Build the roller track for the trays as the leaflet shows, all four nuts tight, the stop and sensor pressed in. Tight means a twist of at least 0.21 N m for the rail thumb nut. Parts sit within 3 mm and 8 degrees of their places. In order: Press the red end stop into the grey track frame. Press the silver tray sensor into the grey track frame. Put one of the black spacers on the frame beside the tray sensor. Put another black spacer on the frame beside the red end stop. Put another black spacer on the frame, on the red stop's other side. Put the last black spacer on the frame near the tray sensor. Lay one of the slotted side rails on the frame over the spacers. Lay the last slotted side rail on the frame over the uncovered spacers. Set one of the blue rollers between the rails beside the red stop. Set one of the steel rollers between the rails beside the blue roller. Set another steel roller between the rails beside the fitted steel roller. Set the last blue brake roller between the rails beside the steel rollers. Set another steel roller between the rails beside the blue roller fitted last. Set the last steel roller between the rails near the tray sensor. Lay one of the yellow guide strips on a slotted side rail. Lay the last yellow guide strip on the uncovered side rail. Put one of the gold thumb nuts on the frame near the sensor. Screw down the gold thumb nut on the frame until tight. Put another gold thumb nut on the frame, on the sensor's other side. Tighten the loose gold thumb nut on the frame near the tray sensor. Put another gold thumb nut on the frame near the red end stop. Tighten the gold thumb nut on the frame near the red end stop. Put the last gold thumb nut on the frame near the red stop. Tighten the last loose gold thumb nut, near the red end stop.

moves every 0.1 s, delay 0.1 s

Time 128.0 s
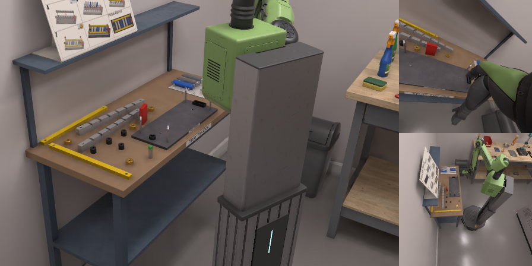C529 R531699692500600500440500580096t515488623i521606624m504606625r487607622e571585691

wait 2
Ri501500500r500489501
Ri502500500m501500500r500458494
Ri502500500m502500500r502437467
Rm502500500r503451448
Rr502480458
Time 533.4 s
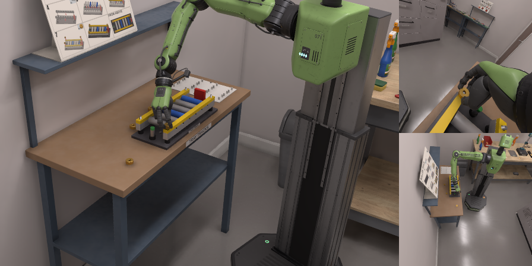C529 R486719656517598492473497404016t507528623i529555625m504562625r490544555e509615718

Rt500498500i500503500m500503500
Rt501498500i501504500m500504500
Rt504494500i501511500m500508500r500499502
Rt507491501i500515500m501508500r500499505
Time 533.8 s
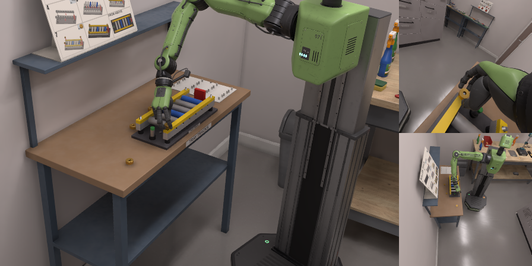C529 R486719655517598492473497404026t507523623i530561625m504567625r490543556e509616718

R501500500t508493501i497512500m501506500r500499505
Rt505500501i495506500m501503500r500499505
Rr500499505
Ri497500500r500499504
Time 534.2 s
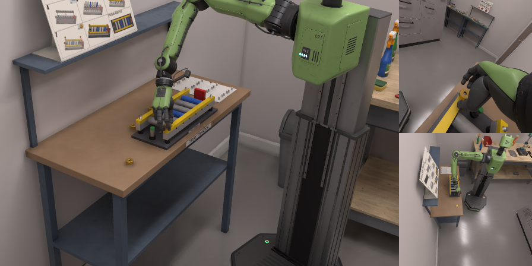C529 R486719655517598492473497404039t515519624i525573625m506573625r490542563e509616718

Rm501500500r500499503
hold
hold
R499495500499496498500t500499500i500501500m500501500
R498488499497493496500
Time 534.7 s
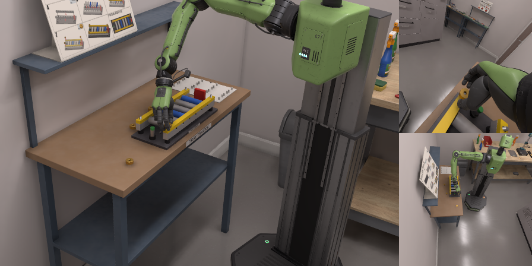C529 R486719655518598492473497404038t515520624i524573625m506573625r490541566e509615718

R492480493497493496500
R485475486499496498500
R478474477502503502500
R472474471505510505500
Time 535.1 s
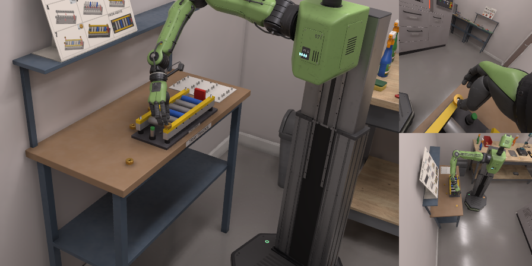C529 R481710652522597490480495402039t515519624i524574625m506574625r490541566e506609712

R471472470505513505500
R471470470504514504500
R472470471503514505500
R473470471503513506500
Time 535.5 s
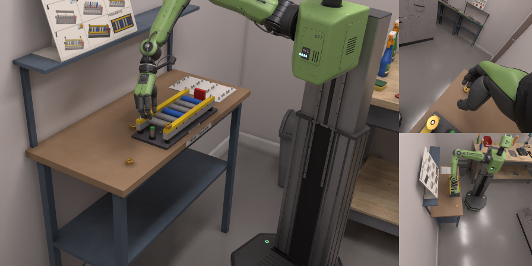C529 R468698640514599494462500407040t515519624i524574625m506574625r490541566e503597700

R475470472502512506500
R476471473501512506500
R481476477500510506500
R486482483499507505500
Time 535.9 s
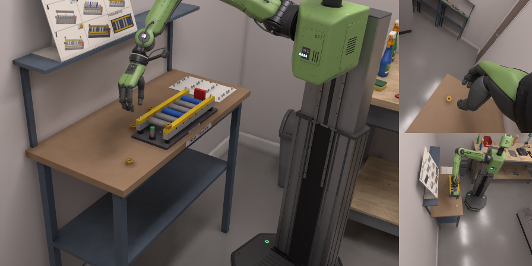C529 R456686628505600496446499416040t515519624i524574625m506574625r490541566e503588688

R492490492499504503500
hold
R500500500
R501500500
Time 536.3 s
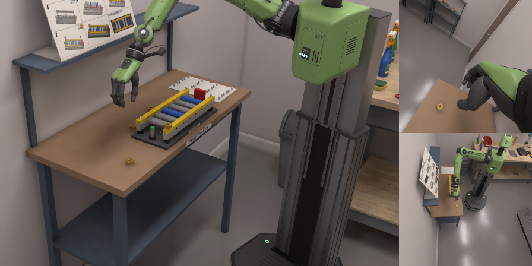C529 R453682625501600495442497418040t515519624i524574625m506574625r490541566e503586686

hold
hold
R500501500
R500505500e500505500
R500511500e500511500
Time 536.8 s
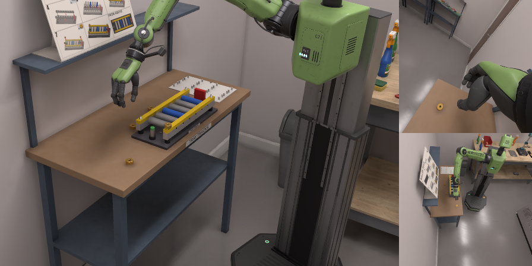C529 R453682625501600495442497418040t515519624i524574625m506574625r490541566e503587686

R500517500e500517500
R500521500e500520499
R500525499e499522497
R500528499e499523496
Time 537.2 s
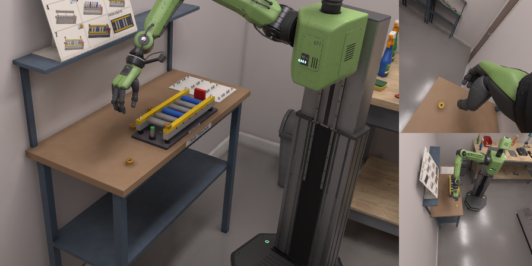C529 R453690625501600495442497418040t515519624i524574625m506574625r490541566e503595686

R500527499e499523497
R500524499e500522499
R499523499e500522499
R499523499e500522500
